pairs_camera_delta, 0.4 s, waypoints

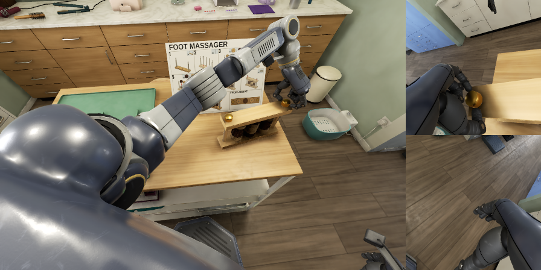R 409 355 431, -19 61 77, 91 -18 37, 96, tips 15 -12 123, 21 106 124, 4 106 125, -13 107 122, -28 104 102. L 303 -114 596, 0 57 82, -70 -59 40, 20, tips 17 -22 107, 17 -71 107, 6 -44 64, -10 -42 56, -22 -42 51. Base. Head 33 56. Camera 1445, 0 -56 -83

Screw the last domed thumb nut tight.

R: position x=+0 y=+0 z=+0 | L: position x=+0 y=+0 z=+0 rotation rx=+0.0 ry=-8.7 rz=-12.4 grip=-1 thumb thumb_x=+0 thumb_y=+1 thumb_z=+0 index index_x=+0 index_y=-1 index_z=+1 middle middle_x=+0 middle_y=+0 middle_z=+9 ring ring_x=+0 ring_y=+2 ring_z=+7 little little_x=+0 little_y=+3 little_z=+9 | base forward=+0 left=+0 turn_left=+0.0 | head pan=-0.1 tilt=+0.0
